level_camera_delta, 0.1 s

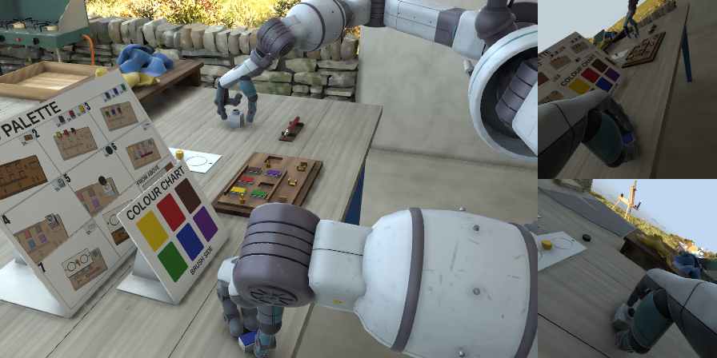R -97 508 1332, 0 100 0, -96 0 29, 37, tips 22 19 153, 22 97 155, 8 54 93. L -24 520 500, 0 100 0, 46 0 -89, 29, tips 22 -34 153, 30 -83 154, 6 -84 154. Base. Camera 540, 0 48 88, 100 1 0

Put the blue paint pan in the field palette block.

R500500500500500500499t500500500i500500500m500500500 L500500500500500500494t500497500i500504500m500505500
